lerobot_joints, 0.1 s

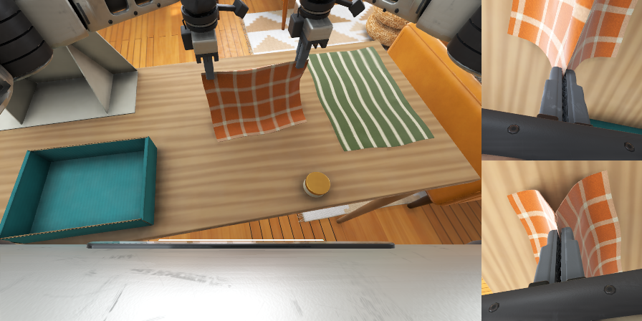R joints 82 19 -86 54 -97 86 -65, 582 -155 151, 0 0 -100, -98 -17 0, 2. L joints 80 16 -86 65 81 -87 -31, 541 78 150, 0 0 -100, -99 -17 0, 2. Torso joints 450. Base. Head 0 63. Camera 103 0 523, 45 0 -89, 0 -100 0
{"right_j1.pos": 81.5, "right_j2.pos": 19.1, "right_j3.pos": -86.4, "right_j4.pos": 53.7, "right_j5.pos": -97.0, "right_j6.pos": 86.1, "right_j7.pos": -65.4, "right_grip.pos": 2, "left_j1.pos": 80.3, "left_j2.pos": 15.7, "left_j3.pos": -86.1, "left_j4.pos": 65.2, "left_j5.pos": 80.8, "left_j6.pos": -87.1, "left_j7.pos": -30.8, "left_grip.pos": 2, "t1.pos": 450.2, "forward.pos": 0.0, "left.pos": 0.0, "turn_left.pos": 0.0, "pan.pos": 0.0, "tilt.pos": 63.0}

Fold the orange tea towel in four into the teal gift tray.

{"right_j1.pos": 83.6, "right_j2.pos": 17.8, "right_j3.pos": -85.9, "right_j4.pos": 54.6, "right_j5.pos": -96.3, "right_j6.pos": 88.3, "right_j7.pos": -63.3, "right_grip.pos": 0, "left_j1.pos": 82.0, "left_j2.pos": 18.8, "left_j3.pos": -84.8, "left_j4.pos": 68.4, "left_j5.pos": 81.9, "left_j6.pos": -89.7, "left_j7.pos": -30.6, "left_grip.pos": 0, "t1.pos": 450.2, "forward.pos": 0.0, "left.pos": 0.0, "turn_left.pos": 0.0, "pan.pos": 0.1, "tilt.pos": 63.0}
